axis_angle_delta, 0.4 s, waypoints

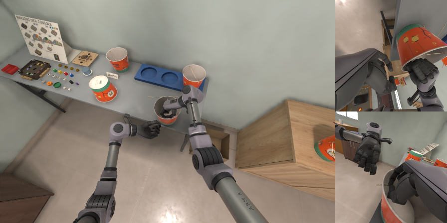R 550 11 905, -32 26 -91, 22 96 19, 0, tips 15 41 109, 21 49 109, 5 45 63, -12 43 56, -28 40 51. L 491 38 951, 31 -92 23, 13 28 95, 4, tips 16 -33 109, 22 -60 109, 5 -44 74, -11 -40 66, -27 -37 59. Base. Head 0 62. Camera 224 0 1596, 47 0 -88, 0 -100 0

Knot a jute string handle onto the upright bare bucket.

right position: -0.3 0.1 0.0; rotation: 0.22 0.44 0.87 2.3; thumb: 0.2 0.7 -0.3; index: 0.0 -0.6 -0.4; middle: 0.0 0.0 0.0; ring: 0.0 0.0 0.0; little: 0.0 -0.1 0.0
left position: 1.9 -3.7 -3.1; rotation: -0.94 -0.27 0.19 19.9; gripper: 0.4; thumb: 0.0 0.1 0.0; index: 0.0 0.0 0.0; middle: 0.0 0.0 0.0; ring: 0.0 0.0 0.0; little: 0.0 -0.1 0.0
